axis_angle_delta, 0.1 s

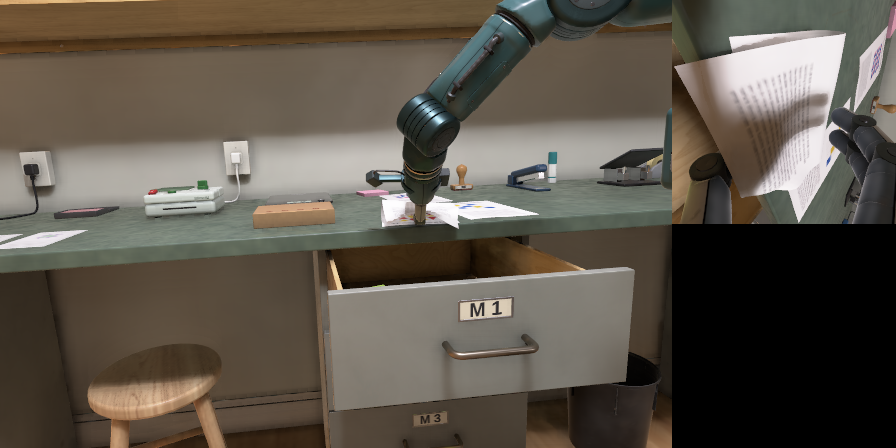R 521 323 212, 76 -13 -64, 63 -11 77, 40, tips 0 -13 122, 10 41 123, -10 41 123. Camera -228 532 336, 98 -8 -18, -9 -99 -5

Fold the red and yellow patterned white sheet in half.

position: 0.5 -0.1 0.2; rotation: 0.85 0.49 -0.20 0.1; gripper: 4.1; thumb: 0.0 0.0 0.0; index: 0.0 0.0 0.0; middle: 0.0 0.0 0.0
